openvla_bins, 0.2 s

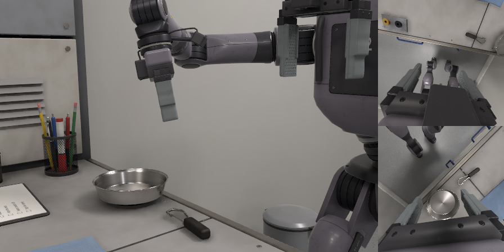R -40 -23 792, 19 98 4, 7 3 -100, 94. L 179 -79 549, 1 99 17, -62 -12 78, 94. Camera 278, -1 -99 -17

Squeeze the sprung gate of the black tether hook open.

132 137 114 126 155 122 255 128 128 128 128 128 128 255
